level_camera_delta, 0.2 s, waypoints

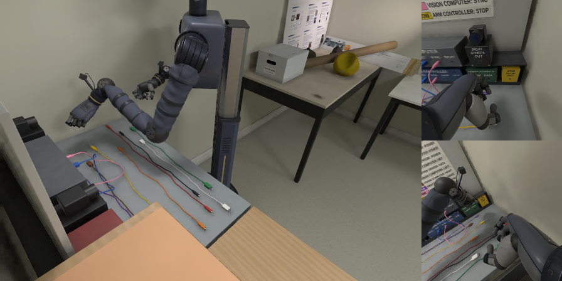R -313 625 1180, 4 50 -86, -100 0 -5, 13, tips 17 27 107, 17 67 108, 6 43 74, -10 40 66, -21 39 59. L -564 639 958, -48 86 20, 38 0 93, 14, tips 17 -27 107, 17 -67 108, 6 -44 74, -10 -40 66, -21 -39 60. Base. Camera 786, 4 59 81, 100 -6 0

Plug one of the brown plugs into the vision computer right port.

R500500500t500500500i500500500m500501499r500500500l500500500 L505522485499510500501t500500500i500499500m500500500r500500500l500500500 B500500500
